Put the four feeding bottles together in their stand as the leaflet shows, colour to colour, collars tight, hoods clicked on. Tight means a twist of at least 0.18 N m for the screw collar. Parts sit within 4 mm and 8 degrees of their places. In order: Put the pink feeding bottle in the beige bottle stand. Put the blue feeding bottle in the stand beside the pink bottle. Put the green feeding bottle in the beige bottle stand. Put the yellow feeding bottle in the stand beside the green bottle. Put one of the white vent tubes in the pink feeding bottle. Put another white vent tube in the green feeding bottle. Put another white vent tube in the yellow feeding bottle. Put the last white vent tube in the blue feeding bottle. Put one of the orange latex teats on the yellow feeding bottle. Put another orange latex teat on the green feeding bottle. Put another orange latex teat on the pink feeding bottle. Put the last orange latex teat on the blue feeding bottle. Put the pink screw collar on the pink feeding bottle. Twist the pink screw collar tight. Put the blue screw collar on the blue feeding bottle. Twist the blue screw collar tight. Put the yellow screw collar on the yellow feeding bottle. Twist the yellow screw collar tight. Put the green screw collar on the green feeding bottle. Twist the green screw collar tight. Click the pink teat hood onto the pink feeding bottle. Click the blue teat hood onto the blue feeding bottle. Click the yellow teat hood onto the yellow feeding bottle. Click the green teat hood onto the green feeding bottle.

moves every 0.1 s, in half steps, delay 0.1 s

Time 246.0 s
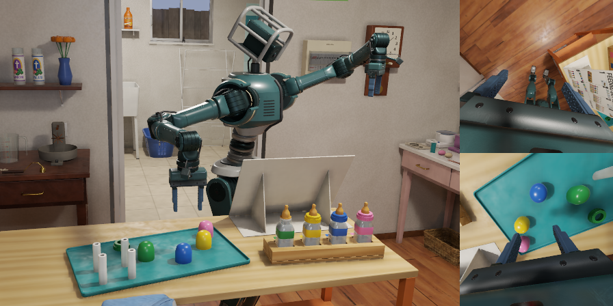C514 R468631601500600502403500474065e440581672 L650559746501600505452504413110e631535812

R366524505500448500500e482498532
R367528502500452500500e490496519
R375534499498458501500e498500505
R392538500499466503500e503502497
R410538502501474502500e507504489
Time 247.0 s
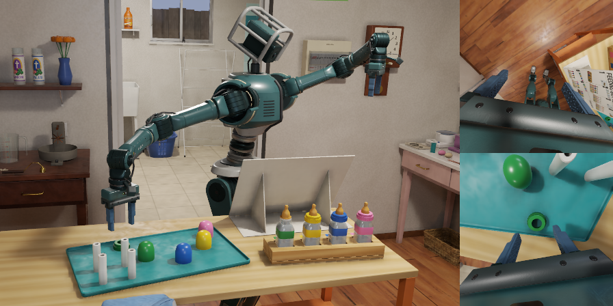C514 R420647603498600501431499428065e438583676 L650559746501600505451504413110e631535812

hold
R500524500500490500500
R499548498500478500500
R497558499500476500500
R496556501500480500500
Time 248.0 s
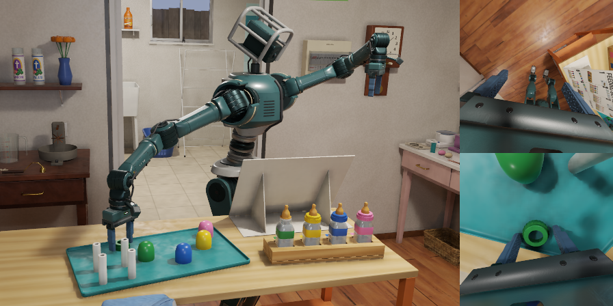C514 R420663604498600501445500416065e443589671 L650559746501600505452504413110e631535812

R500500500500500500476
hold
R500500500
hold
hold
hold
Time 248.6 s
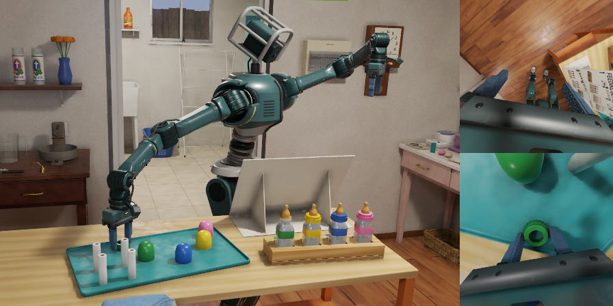C514 R420663604498600501445500416052e443589671 L650559746501600505452504413110e631535812

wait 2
R500478500
R504456501
R520446502500494500500e479482524
R540446499499486498500
R572448494500472500500
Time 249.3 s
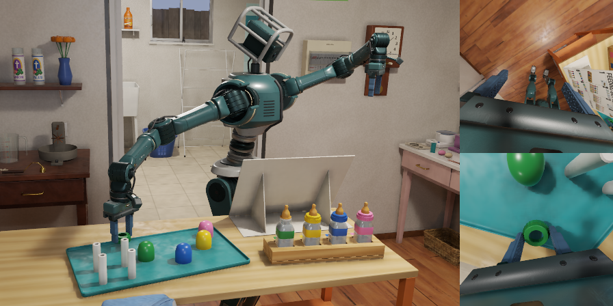C514 R422655604498600501447499415051e440586675 L650559746501600505451504413110e631535812

R601452492500456500500
R614454494502444499500e494484502
R617456495502436499500e501488491
R613458495501432497500e507486483
R606462495501430497500e511486477
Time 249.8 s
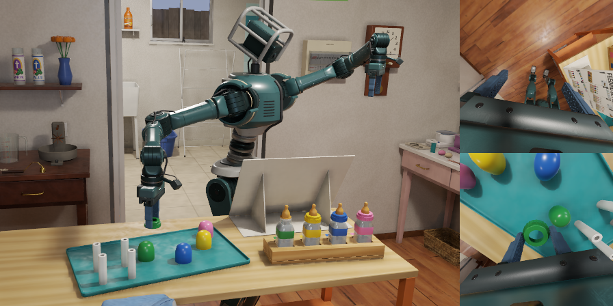C514 R448642603497600499487499401051e437581677 L650559746501600505452504413110e631535812

R602466496500430500500e513486472
R601470497500430500500e517486469
R596470496502430499500e522488465
R594470497502430499500e525486462
R594472497500430500500e528486460
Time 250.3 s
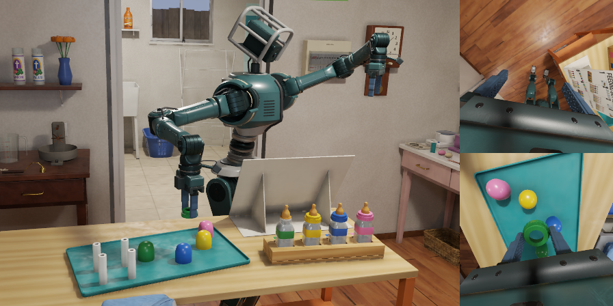C514 R475632604498600498552500415051e441577669 L650559746501600505451504413110e631535812

R596474496500430500500e532484459
R596474496499430498500e537482455
R596472496502432499500e543482453
R599468497502432499500
R603468498500432500500
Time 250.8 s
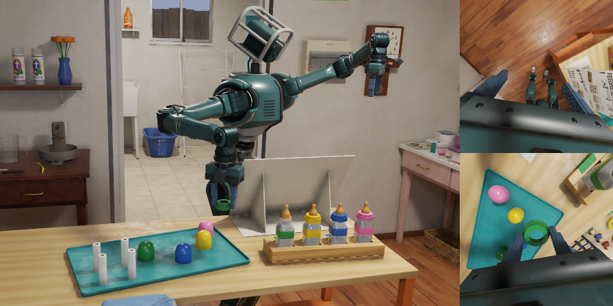C514 R500625603500600498594500466051e451572657 L650559746501600505452504413110e631535812

R609470498499432498500
R616472498499432498500
R615476496500438500500
R611480495500448500500
R590494496499462498500e571474473
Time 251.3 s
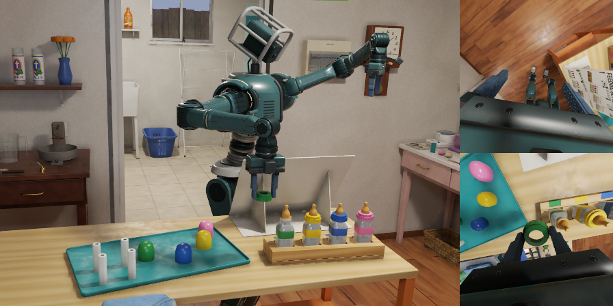C514 R528617601501600498595500530051e470565643 L650559746501600505451504413110e631535812

R564512496499476498500
R533540497500488500500
R509562497
R501560497
R498544501
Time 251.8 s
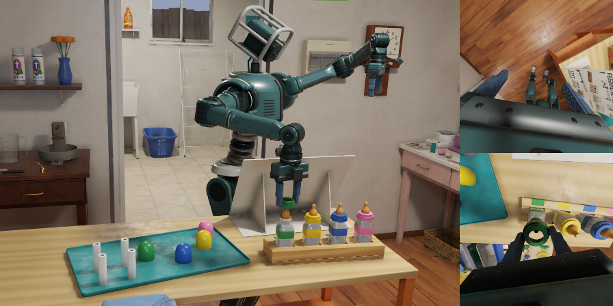C514 R543624600501600499587500549051e483562638 L650559746501600505452504413110e632534813

R499524503
hold
hold
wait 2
R498500501
R498504501
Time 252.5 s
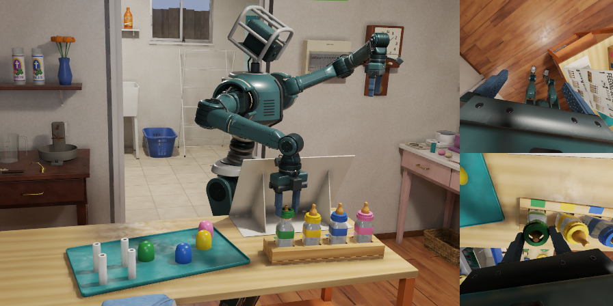C514 R543630600501600499587499549051e484563638 L650559746501600505452504413110e632534812

R500510500
R500514500
R502514499
R502512499
R498512501
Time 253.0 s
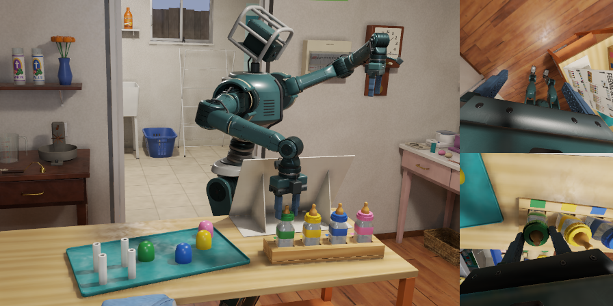C514 R543632600502600499587499549051e484564638 L650559747501600504451504413110e632534812

R497512499
hold
hold
hold
R497492499
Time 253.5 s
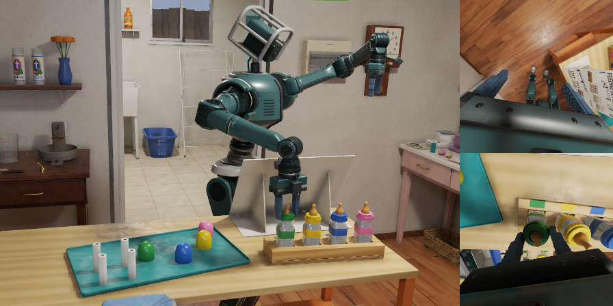C514 R543632600502600499587499549051e484564638 L650559747501600504451504413110e632534812

R497478499
R502478499
hold
R500498500
hold
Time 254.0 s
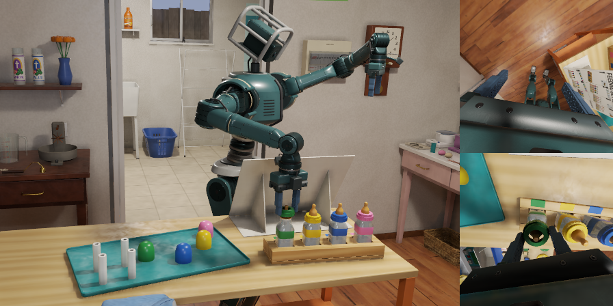C514 R543629600501600499587500549051e483563638 L650559747501600504452504413110e632534812

hold
R500502500
R500506500
R499510503
R499510503
R498512501
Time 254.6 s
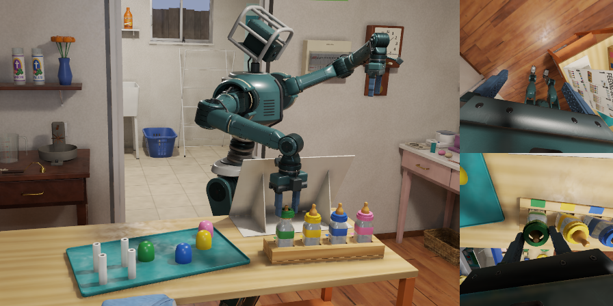C514 R543630600501600499587499549051e483563638 L650559746501600505451504413110e632534812

R500514500
R500514500
R498512501
hold
R500504500
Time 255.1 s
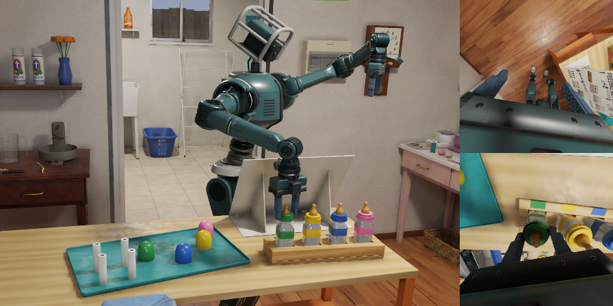C514 R543633600501600499587499549051e484564638 L650559747501600504452504413110e632534813

hold
hold
R500504500500546500500
R500504500500592500500
R500504500499608498500e500494500 Le498500501
R500504500499612498500
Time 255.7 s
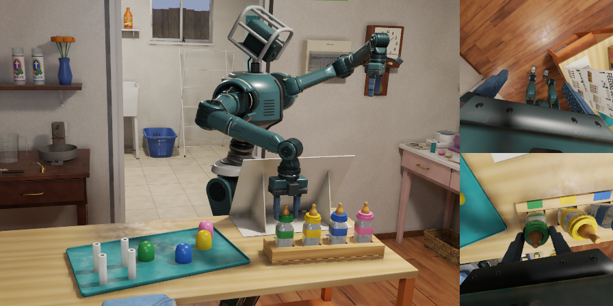C514 R543634601500600498598500518051e484564638 L650559747501600504452504413110e632534812

R500504500500612500500
R499504498500610500500
R500504500499610498500
R500504500499612498500
R502504499500612500500
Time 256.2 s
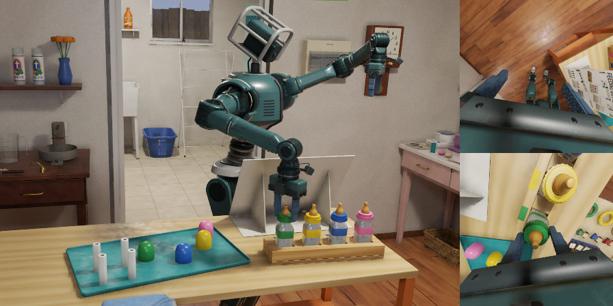C514 R546634601499600498564500423051e484564638 L650559747501600504451504413110e631534812

R502504499500610500500
R502504499497610499500e500496500
R500504500498610501500e500494500 Le499496503
R500504500500610500500e500498500 Le501506497
R500502500500610500500e498500501
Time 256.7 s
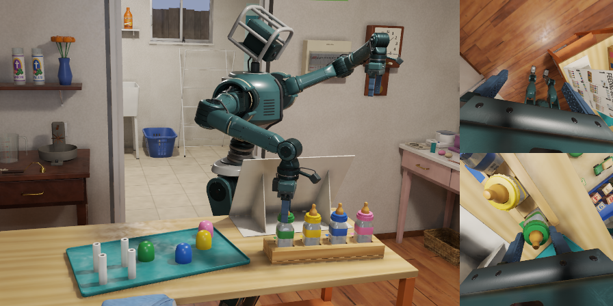C514 R548634599498600500465500406051e484563638 L650559747501600504452504413110e631534813

R500502500500612500500
R500502500500610500500
R500502500500610500500
R500502500500610500500
R499502498500610500500
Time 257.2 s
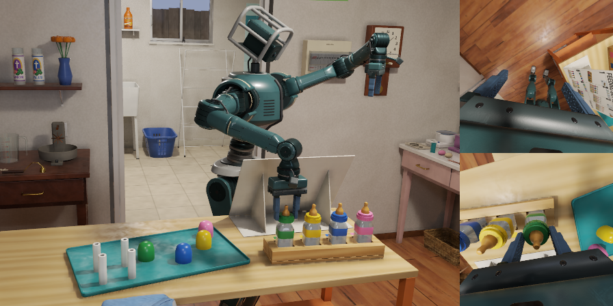C514 R547634597500600502401500483051e483564638 L650559746501600504452504413110e632535812

R499502498501610502500
R499504498501610502500
R499504498500608500500e504494499 Le498500501
R497504499500608500500
R498504501501610502500
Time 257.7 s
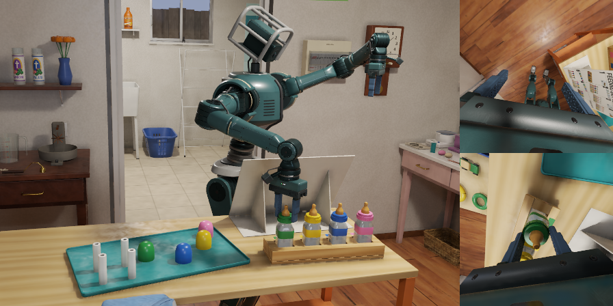C514 R544634596502600501436500577051e484563638 L650559747501600504452504413110e632535812

R498504501501610502500
R498504501500602500500
R498504501500564500500
hold
hold
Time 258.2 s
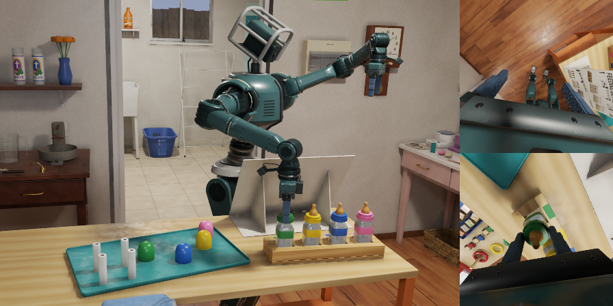C514 R543634598503600499521500598051e484564638 L650559746501600504451504413110e631535812

hold
R498504501503500501514
R498504501503500501511
hold
hold
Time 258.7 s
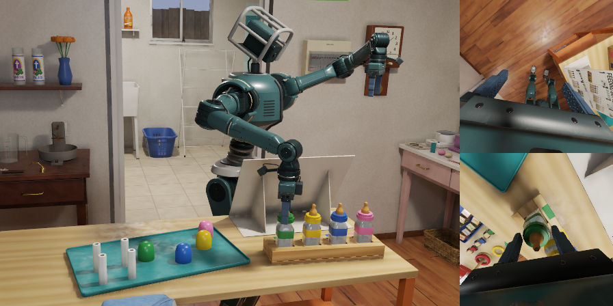C514 R542635598502600500522499597062e484564638 L650559746501600505451504413110e631535812

R502498499498476501500
R502498499499434498500
R500498500500406500500
R499498498500398500500e500496500
R500500500500396500500e502496499
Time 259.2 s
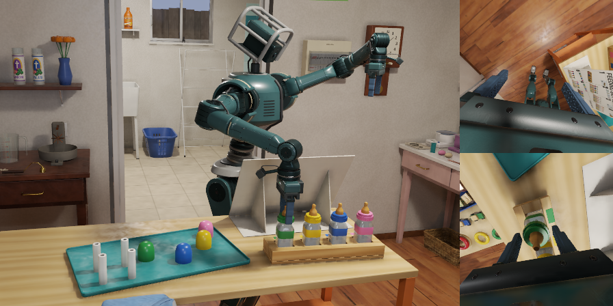C514 R543634597502600501480500598062e484564638 L650559746501600505451504413110e631535812

R500502500500398500500e500498500
R500502500500398500500e500500500
R500500500500396500500e500500500
R500500500500398500500
R500500500500398500500
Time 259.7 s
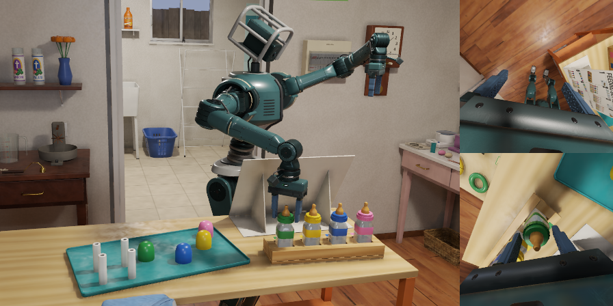C514 R545634596500600502407500537062e484563638 L650559746501600505452504413110e632534813

R500500500500398500500
R500500500500398500500
R500500500500396500500
R500498500499396498500
R500500500500398500500e498494501 Le498500501
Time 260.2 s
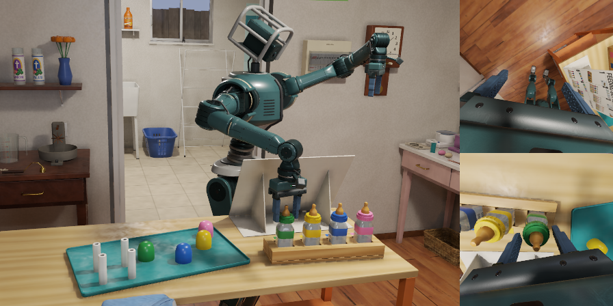C514 R548634597498600502418499443062e484564638 L650559746501600505452504413110e632534813

R500500500500398500500e502494499
R502498499500398500500e500498500
R498500501500398500500e498500501
R498500501500398500500e498500501
R500498500500398500500e498500501
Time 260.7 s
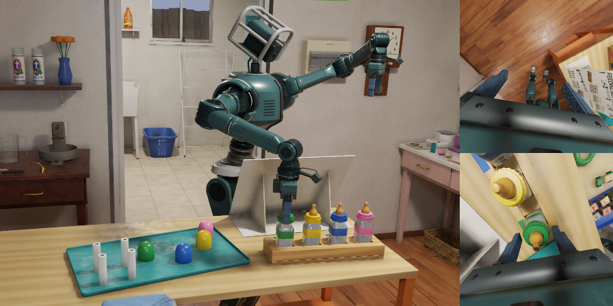C514 R548634600498600499501499400062e484563638 L650559746501600504451504413110e631534812

R500498500500422500479
R500500500500462500500
hold
hold
hold
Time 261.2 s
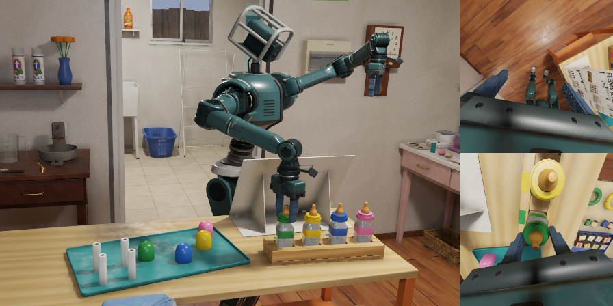C514 R547634601499600498554499416050e484564638 L650559746501600505451504413110e631534812

hold
R500500500500526500500
R500500500500570500500
R500500500500600500500
R498502501500606500500
R498502501500608500500
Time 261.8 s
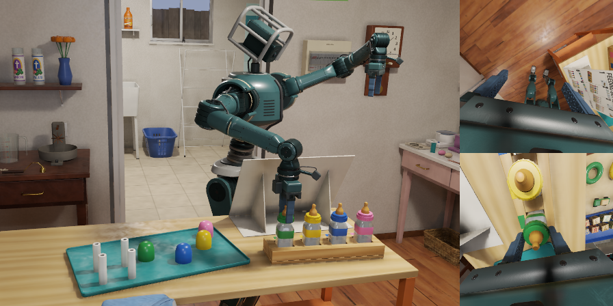C514 R547634600498600499511500401050e484564638 L650559746501600505452504413110e631534812

R500502500500610500500
R500502500500610500500e502494499 Le499500498
R499502498500610500500
R499502498500610500500
R499502498501610502500
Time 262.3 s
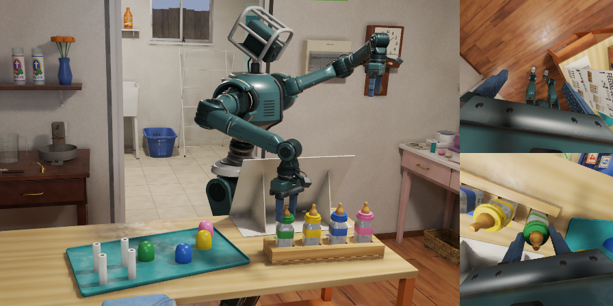C514 R548634597499600501420500440050e484563638 L650559747501600504451504413110e631534812

R500502500501610502500
R498502501498610501500
R498502501498610501500
R499502498501610502500e504496499
R499502498501610502500e504494501
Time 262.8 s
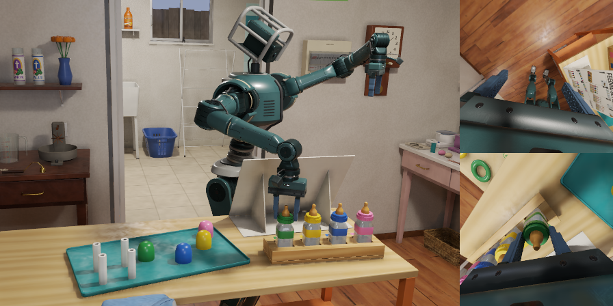C514 R545634596501600502408500540050e483564638 L650559746501600504451504413110e631534812

R497502499500610500500e502498499
R498502501500608500500e500500500
R498502501501608502500e502500499
R498502501501586502500e503500501
R498502501501540502500e502500499
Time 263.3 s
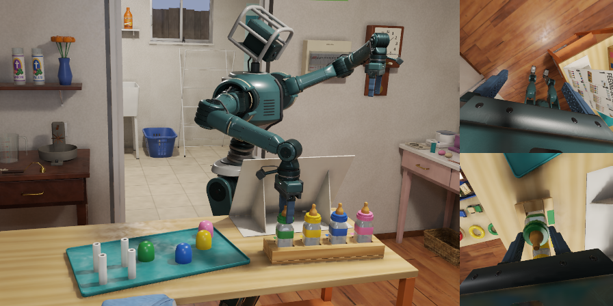C514 R543634597503600500488500599050e484563638 L650559746501600505452504413110e631534813

R498502501500510500500e502500499
hold
hold
hold
R498502501501500502515
R498502501501500502512
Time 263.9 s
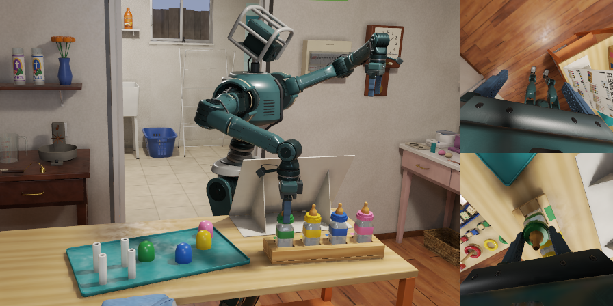C514 R543635598503600500507500600050e483563638 L650559746501600504451504413110e631534813

hold
R502498499500498500500
R502498499500474500500
R502500499500430500500
R500500500500400500500
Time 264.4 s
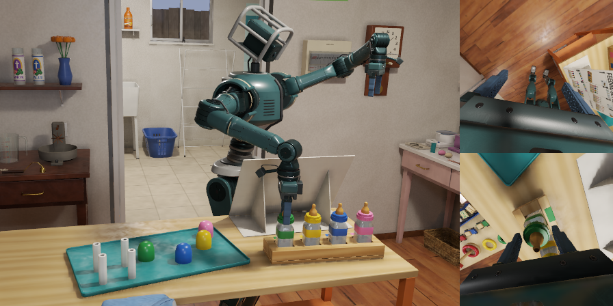C514 R542635597502600500499500600062e484563638 L650559746501600505451504413110e631534813

R500500500500390500500
R500500500500390500500
R500500500500392500500
R500500500500390500500e502494499 Le498500501
R502498499500390500500
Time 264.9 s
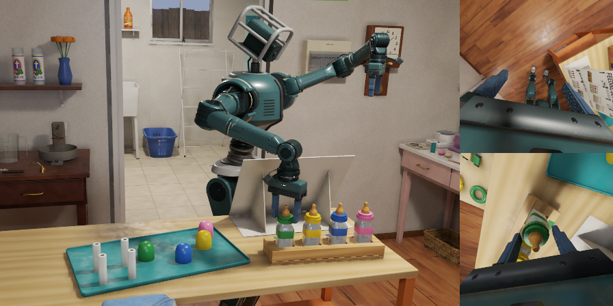C514 R545635596501600502415500552062e483564638 L650559746501600505452504413110e631534813

R502498499500390500500
R498500501500390500500
R498500501500390500500
R500500500498392501500
R500500500500392500500
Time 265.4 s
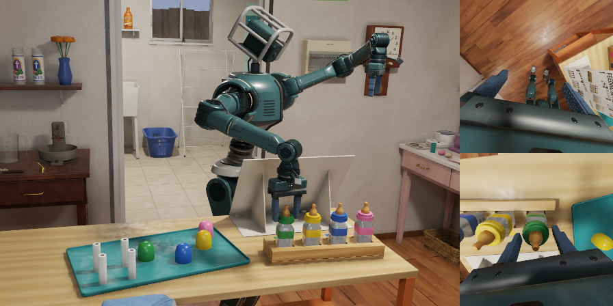C514 R547635597499600502412500452062e484564638 L650559746501600505451504413110e631534813

R500500500500390500500
R501500497500390500500e502494499 Le500502500
R500502500500392500500
R502500499500390500500
R500502500500390500500
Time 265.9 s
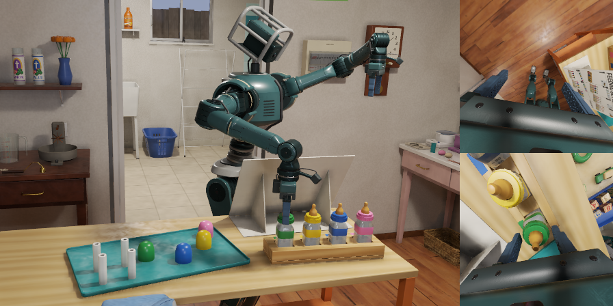C514 R548635600498600499497499400062e484563638 L650559746501600504451504413110e631534813

R500500500500390500500
R500500500500392500500
R498500501500416500478
R500500500500460500500
hold
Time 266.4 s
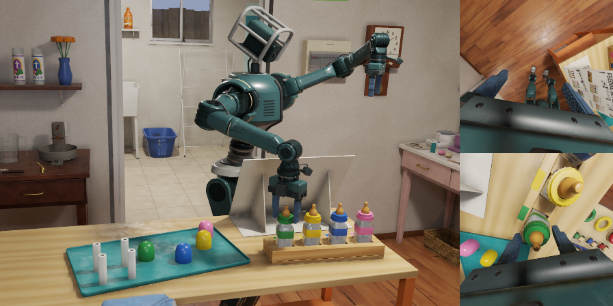C514 R546635601499600498581499441059e483564638 L650559746501600505451504413110e631534813

hold
hold
R500500500500500500500
R500500500500524500500
R500500500500570500500
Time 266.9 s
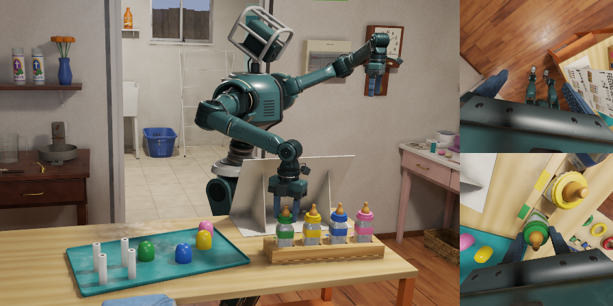C514 R546635601499600498582499443050e484564638 L650559746501600505451504413110e631534813

R500500500500600500500e502494499 Le500500500
R500500500500608500500e500492500
R500500500500608500500e500496500
R498500501500610500500
R498500501500610500500
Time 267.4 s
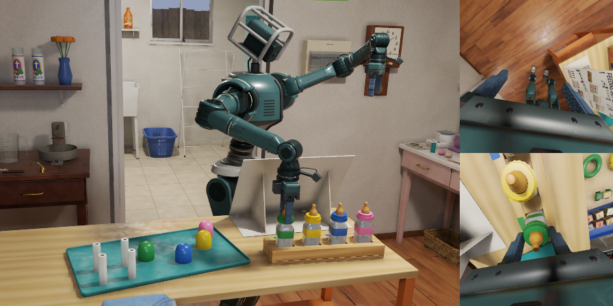C514 R548635600498600499501499400050e484563638 L650559746501600505451504413110e631534813

R500500500500610500500
R500500500500608500500
R500500500500610500500
R500500500500610500500
R500500500500610500500
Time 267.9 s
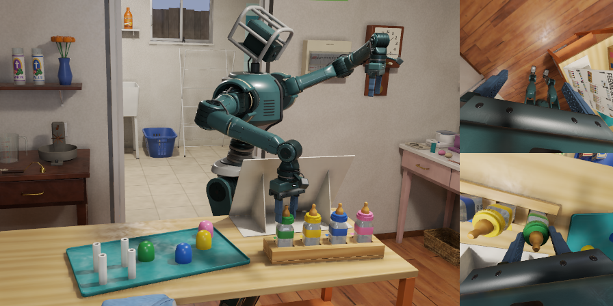C514 R547635597499600502414500449050e484564638 L650559746501600505452504413110e631534813

R498500501500610500500e502494499 Le498500501
R497502499500610500500 Le501506497
R497500499501608502500
R498500501501610502500
R498502501501610502500
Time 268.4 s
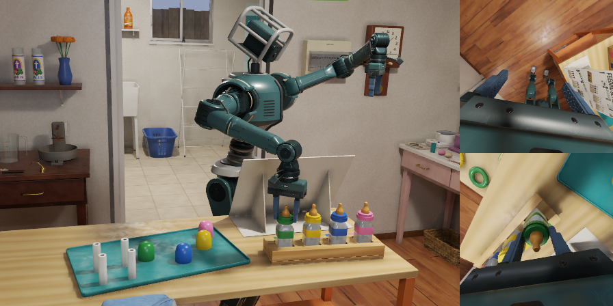C514 R545635596501600502413500549050e484563638 L650559746501600504452504413110e631535812

R498500501501610502500
R500500500501584502500
R498500501501540502500
hold
R498500501500508500500
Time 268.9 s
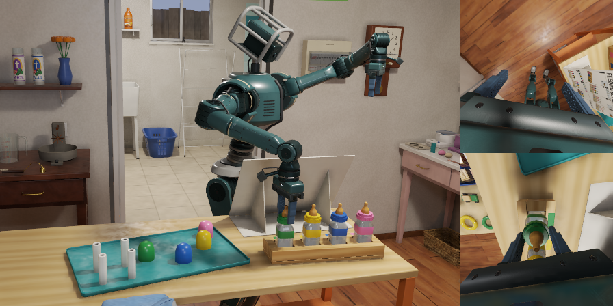C514 R543635597502600501462500592050e484564638 L650559746501600505452504413110e631535812

hold
hold
R498500501500506500515
hold
hold
hold
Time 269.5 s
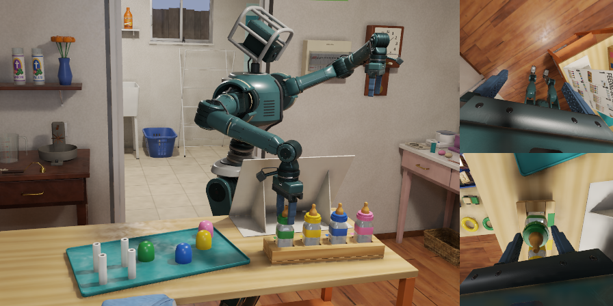C514 R543635597502600501464500593063e483564638 L650559746501600505451504413110e631535812

R502486499
R499464498
R491440503
R474424511
R448428522500498500500
